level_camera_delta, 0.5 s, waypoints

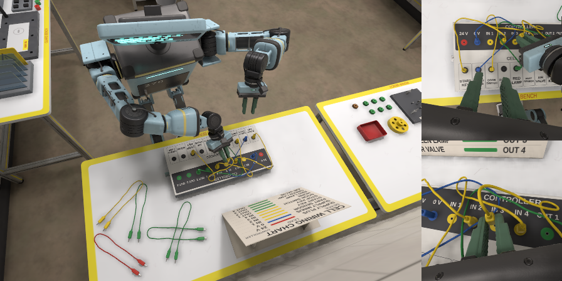R 138 946 405, 41 76 -51, -79 0 -62, 12. L 215 774 556, 3 90 -43, -100 0 -7, 28. Base. Camera 1056, 6 88 46, 100 -7 0

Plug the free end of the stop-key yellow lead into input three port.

R500518500500500500488 L500500500 B500500500
